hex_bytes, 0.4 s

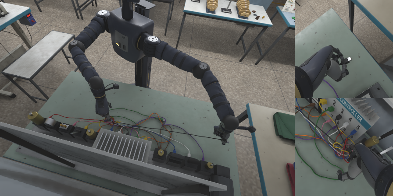R -188 781 419, 14 97 18, 8 17 -98, 43, tips 16 7 118, 15 86 119, 6 43 74, -10 41 66, -22 40 59. L 485 804 259, 5 85 -53, -35 -48 -80, 5, tips 18 -33 106, 19 -61 108, 7 -45 63, -10 -43 55, -22 -42 50. Base. Camera 862, 4 82 57, 100 -5 0

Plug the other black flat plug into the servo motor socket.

8067F97C37FF80280D8DC80080080080080080080080080080080080080080080080C7FF7FF81A80980AFFF800800800800800800800800800800800800800800800800800800
